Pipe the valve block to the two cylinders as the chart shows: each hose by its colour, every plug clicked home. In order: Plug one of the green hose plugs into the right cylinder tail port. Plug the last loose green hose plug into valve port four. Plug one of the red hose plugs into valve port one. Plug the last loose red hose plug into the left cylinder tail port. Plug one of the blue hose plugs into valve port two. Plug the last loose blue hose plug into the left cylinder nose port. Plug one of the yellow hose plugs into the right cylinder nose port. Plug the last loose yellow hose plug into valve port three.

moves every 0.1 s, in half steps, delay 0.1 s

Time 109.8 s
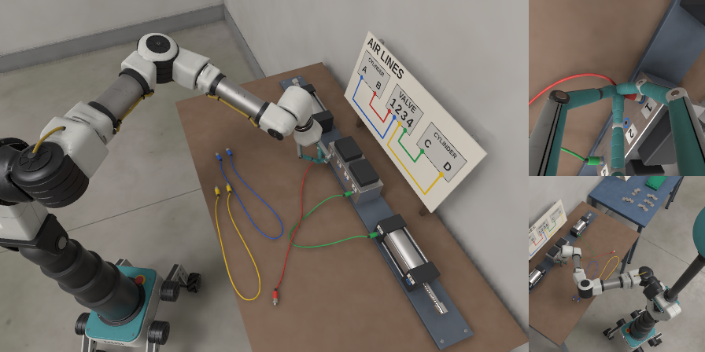C555 R527729424533594507591466524000t500496701i507501698m498504697e417634437

hold
hold
R497496499
hold
hold
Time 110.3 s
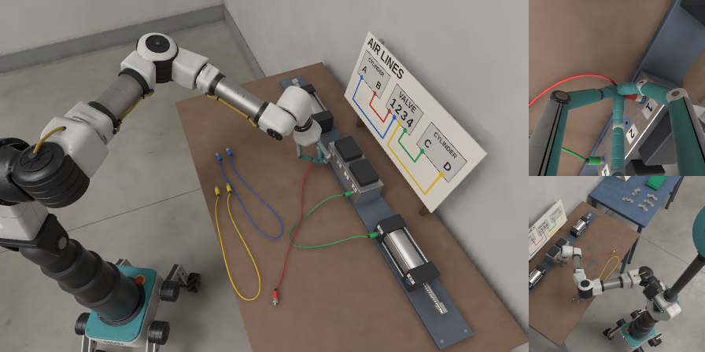C555 R527728424533594507591466523000t500497701i507502698m497504697e416633437

hold
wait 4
Rt500511495i492497497
Rt500503497i497500499m498499500
Rt500490498i506505500m490503501
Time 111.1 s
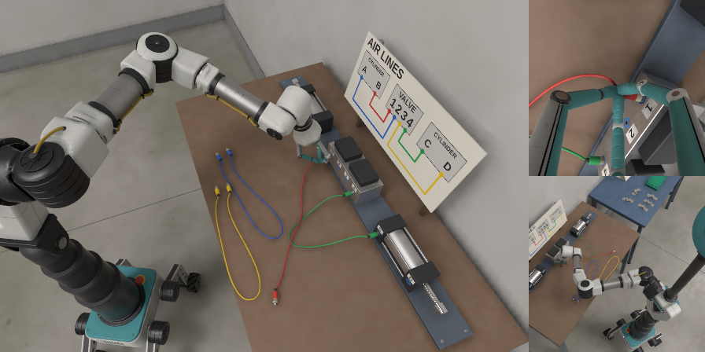C555 R527728424533594507591466524000t500497701i507502698m497504697e416633437

Rt500483498i511508501m485506502
Rt500482500i511508501m487506502
Rt500490500
hold
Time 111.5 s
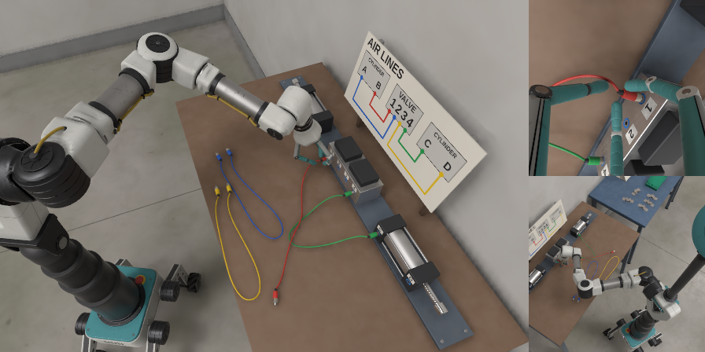C555 R527729424533594507591466524028t500479699i518510699m482510699e416633437

R496496498
R497496499499500505500t500501500
R505496504493500525500e552512475
R512496509486500545500
R516498504480502558500e632530424
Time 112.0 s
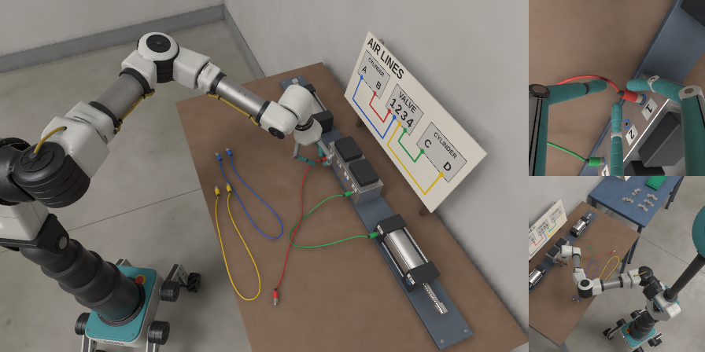C555 R527728425530595506592470524030t500478699i519511699m481511699e418633436

R512496498483502547500
R504496491489502529500t500501500i499499500m501499500
Rt500504500i496498500m504498500
hold
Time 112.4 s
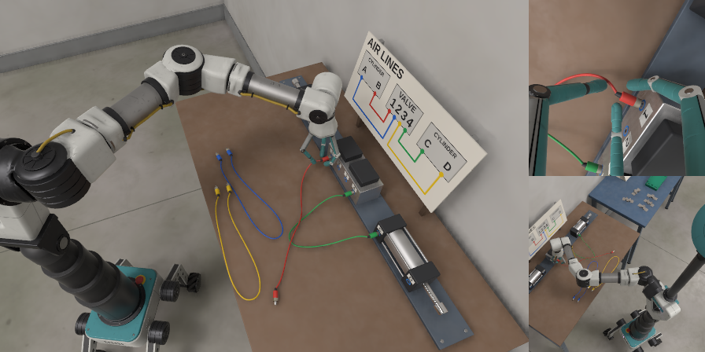C555 R528729425504600496597497525030t500479699i519511699m481511699e434636427

R495494499500500500500t500504500i496498500m504498500
Rt500504500i497498500m504498500
Rt500504500i497498500
Rt500504500i497498500m504498500
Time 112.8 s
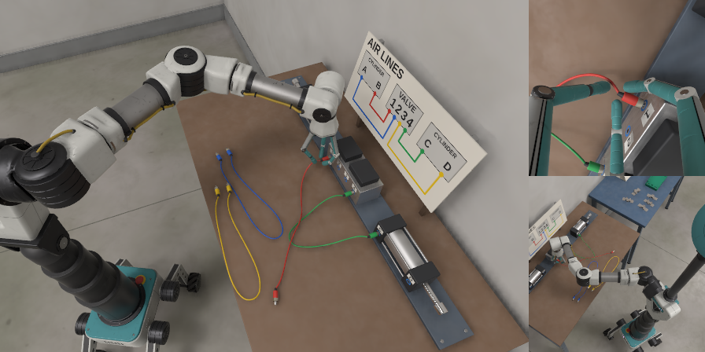C555 R527729425502600496597499525019t500484699i514508699m486508699e435636427

Rt500504500i497498500m503498500
Rt500504500i496498500m503498500
Rt500504500i496498500m504498500
Rt500504500i496498500m504498500
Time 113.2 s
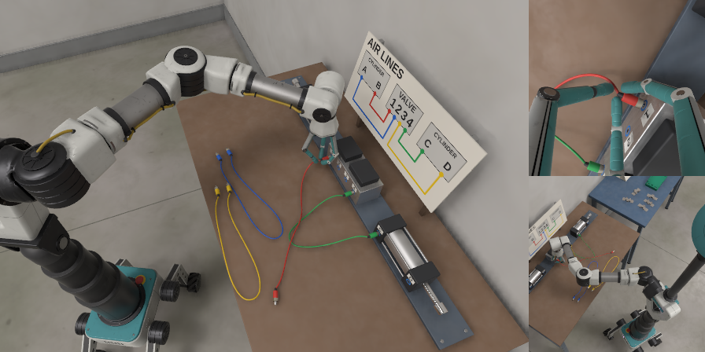C555 R527729425502600496597499525012t500489699i512506699m490506699e435636427

Rt500505500i495498500m500501500
Rt500505500i495498500m499500500
Rt500506500i495498500
Rt500507499i499500499
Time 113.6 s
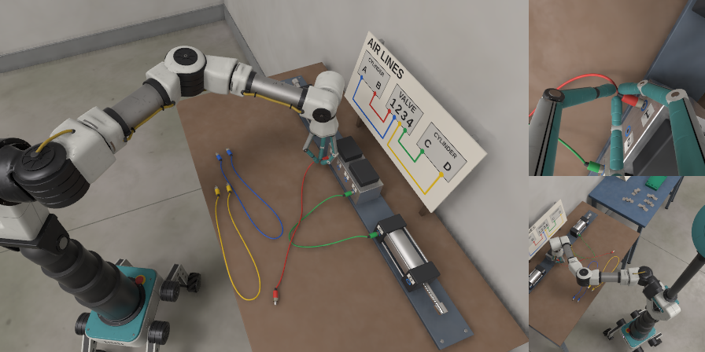C555 R527729425502600496597499525006t500492700i508504700m490505700e435636427

Rt500508499
Rt500507497i492496497m506497498
Rt500510495i487493495m512494495
Rt500511495i485492495m513493495
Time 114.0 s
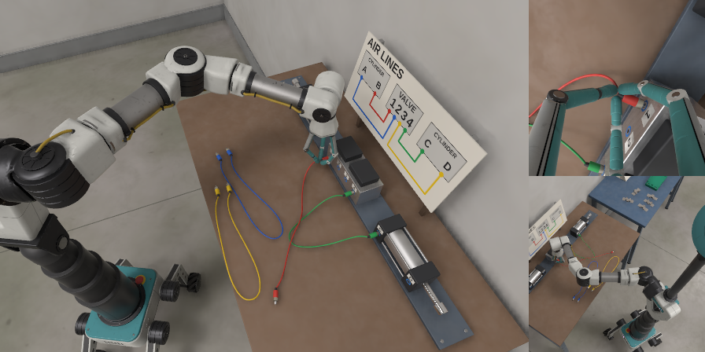C555 R527729425502600496597499525003t500494701i507504700m491505700e435636427

hold
hold
R503494501t500513495i484492494m513494495
R508492502t500512495i486492494m512495495
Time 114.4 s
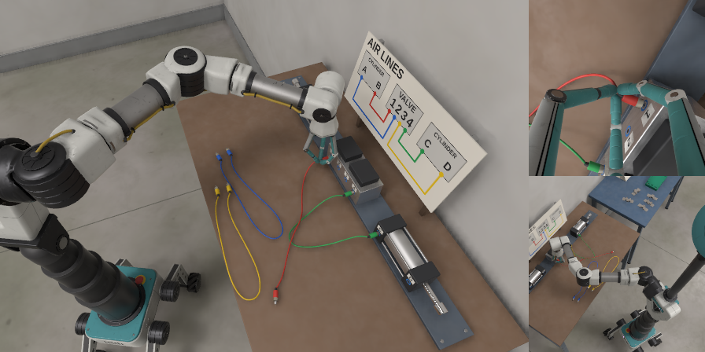C555 R527729425502600496597499525002t500494700i507503700m492503699e435636427

R514492504t500513495i484492494m513494495
R520492502t500514494i483492493m514494494
R523494503
R526494506m514497495
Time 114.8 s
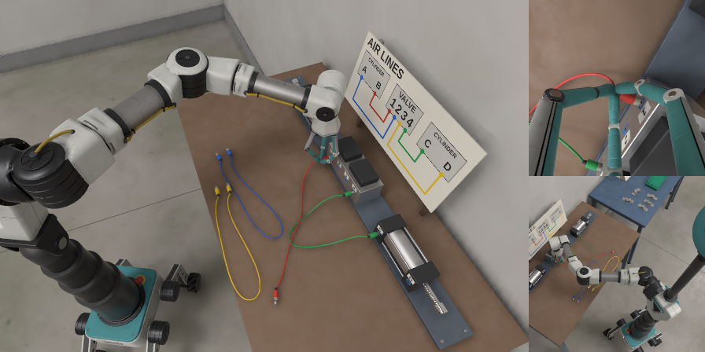C555 R529728425501600496597500525003t500491701i507499700m492499698e437636425

R521494504
R515490503
R512492505
R510494506
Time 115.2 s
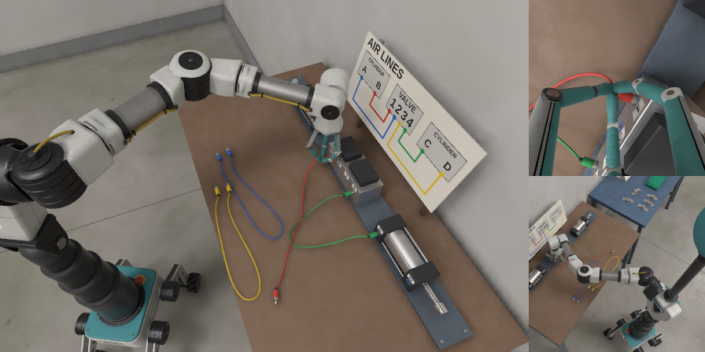C555 R530727426501600495597500525005t500489701i506497699m493497697e439637423

R510498501t500515496i489501497m507503499
R510498497
Rt500516495
R508500498
R501502497
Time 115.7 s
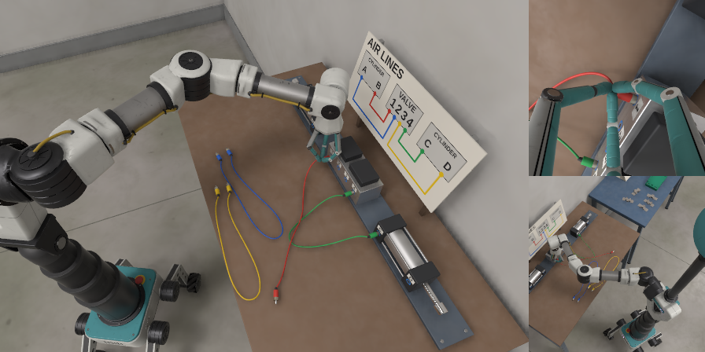C555 R530727426501600496597500525006t500487702i506496699m493497698e440637423

R490502494
R482502492
R479502491
hold
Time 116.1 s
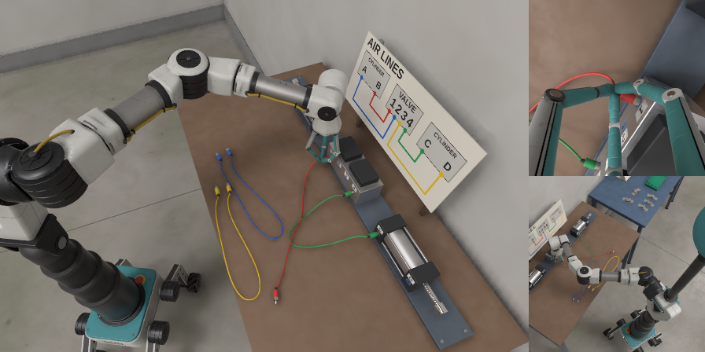C555 R529728425502600496597499525000t500493700i506500700m494500698e438637425

hold
hold
hold
hold
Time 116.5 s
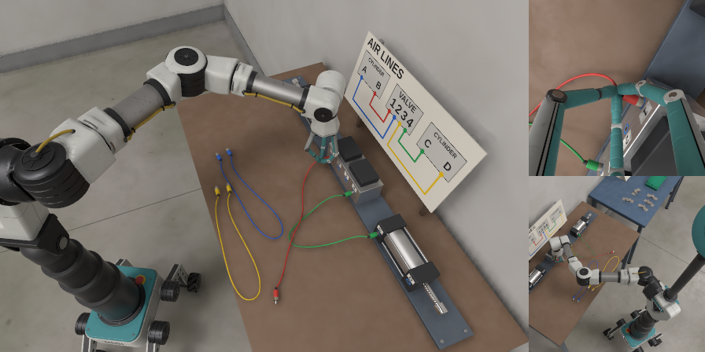C555 R528728425502600496597499525000t500496699i506502700m494503699e435636426

Rt500505498i491496496m505497498
R497496499t500502499i494498497m503498499
R497492499t500493500i503503499m496502501
R495484499t500496500i501501500m499501501
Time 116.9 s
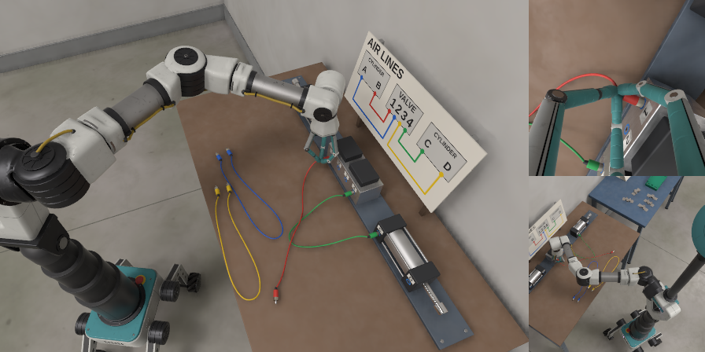C555 R528728425502600496597499525000t500495700i506503700m494504699e435636427

R485464495t500492500i506504500m494504501
R472442488500504500500t500497500i503502500m497502500
R457434458500516500500t500492500i507504500m494503500
R448438421500532500500t500498500i502501500m498501500
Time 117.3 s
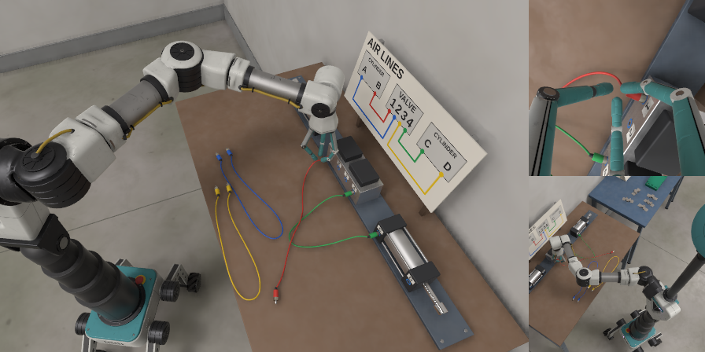C555 R525723424502600496597499524013t500488699i511506699m489507700e433633428

R444460382502548499500t500493500i506503500m494503500
R444484357503560501500t500490500i509505500m491505500
R442506346501566502500t500488500i511506500m489506500
R441516345501568502500t500499500i501501500m499501500
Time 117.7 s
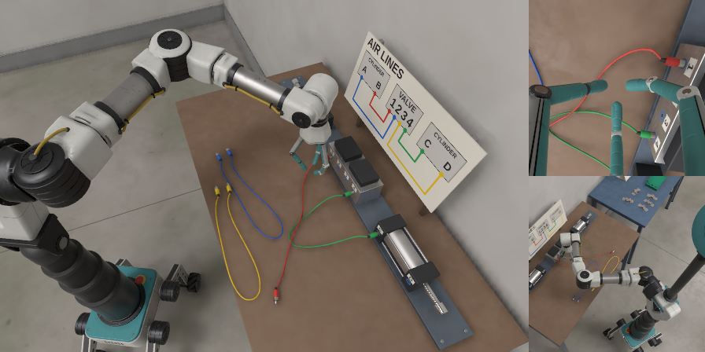C555 R517717406502600497600498497032t500477700i519511699m481511700e428627431

R442516346501568502500t500498500i502501500m498501500
R441512349500568500500t500496500i503502500m497502500
R440510347500568500500
R439510348500570500500t500499500i501501500m498501500
